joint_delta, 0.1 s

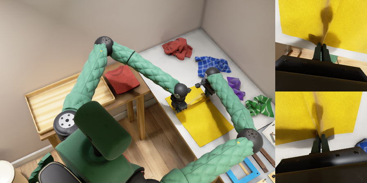R joints 84 21 -99 76 86 -77 -106, 903 -18 55, 0 0 -100, 31 95 0, 6. L joints 90 33 -109 110 -98 72 -119, 687 52 53, 0 0 -100, -31 -95 0, 5. Torso joints 688. Base. Camera -148 -445 1620, 40 41 -82, 67 -74 -4

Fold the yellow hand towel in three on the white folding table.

R517519497523513492500496 L511489511507514513513497 T501 B500500500
